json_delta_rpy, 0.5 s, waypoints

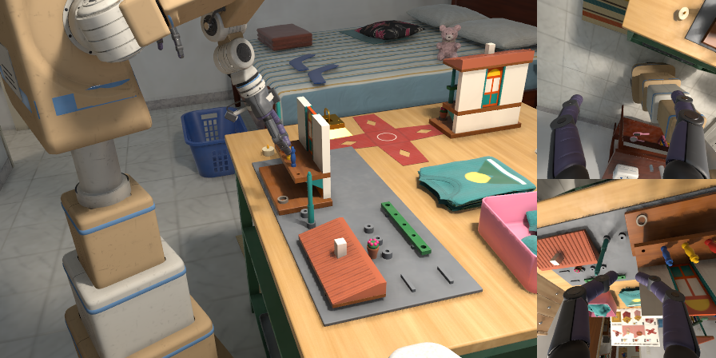R 374 -250 976, 35 -24 -91, 58 82 0, 26, tips 0 -21 146, 0 21 147. L 358 310 1109, 0 0 -100, 0 -100 0, 126, tips 0 75 146, 0 -74 147. Base. Camera -229 -1121 1457, 47 75 -47, 82 -56 -7

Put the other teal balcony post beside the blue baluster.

{"right": {"position": {"x": -14.9, "y": -60.5, "z": -35.5}, "rotation": {"roll": -0.3, "pitch": -0.3, "yaw": -1.3}, "grip": 0.21, "thumb": {"thumb_x": 0.0, "thumb_y": -0.8, "thumb_z": -0.1}, "index": {"index_x": 0.0, "index_y": -0.1, "index_z": 0.0}}, "left": {"position": {"x": -0.1, "y": -0.7, "z": 0.2}, "rotation": {"roll": 0.1, "pitch": -0.1, "yaw": 0.0}}, "base": {"forward": 0.1, "left": 0.2, "turn_left": 0.0}}
